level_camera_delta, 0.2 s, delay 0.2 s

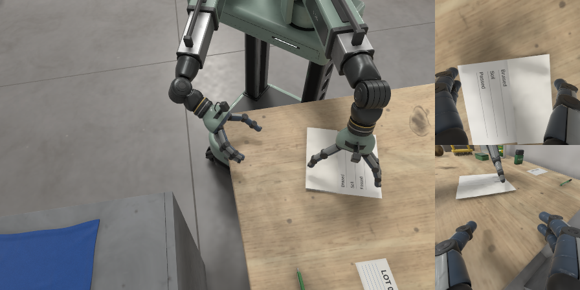R 24 817 541, 77 44 -47, -48 -10 -87, 106, tips 0 -63 145, 12 61 146, -12 61 146. L 276 822 431, -9 95 -29, -94 1 33, 126, tips 0 87 138, 12 -86 139, -12 -86 139. Camera 1770, -7 83 55, 100 8 0

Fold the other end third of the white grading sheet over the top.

R500500500500500500501t500500500i500500500m500500500 L562501514499382500500t500499500i500500500m500499500
